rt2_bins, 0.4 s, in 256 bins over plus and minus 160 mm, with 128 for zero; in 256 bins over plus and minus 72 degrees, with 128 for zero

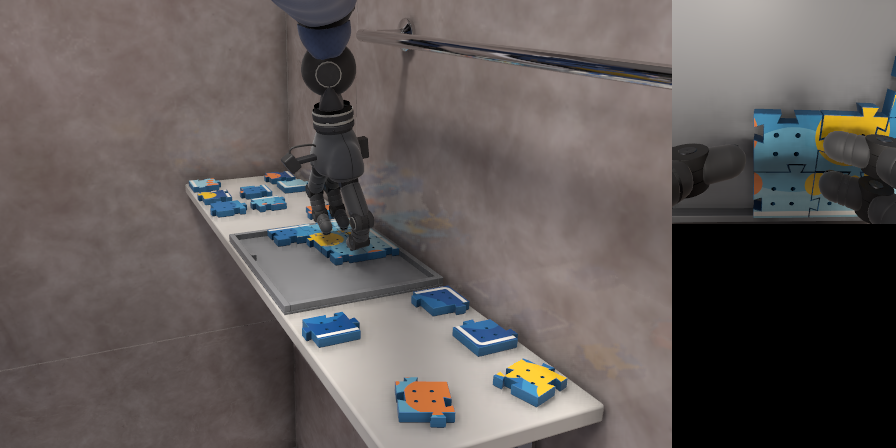R 779 -171 42, 13 8 -99, -1 100 8, 52, tips 0 -38 162, 15 37 164, -15 36 163. Base. Camera 393 -1073 403, 36 87 -33, 92 -38 0

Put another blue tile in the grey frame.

0 125 88 139 128 126 132 167 128 128 128 128 128 128 128 128 128 128 128 128
